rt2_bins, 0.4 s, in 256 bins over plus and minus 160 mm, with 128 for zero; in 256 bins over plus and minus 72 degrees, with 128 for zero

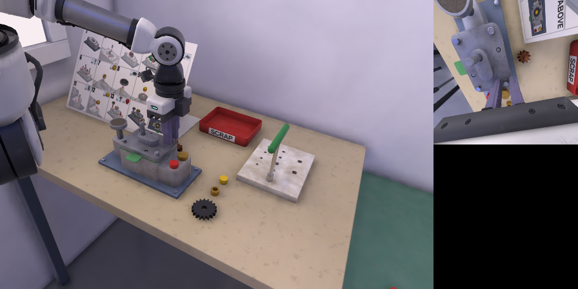R 621 21 101, 0 0 -100, 100 -2 0, 17. Base. Camera 124 -335 517, 74 34 -58, 46 -88 7

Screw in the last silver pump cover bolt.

0 128 128 128 128 128 128 237 128 128 128
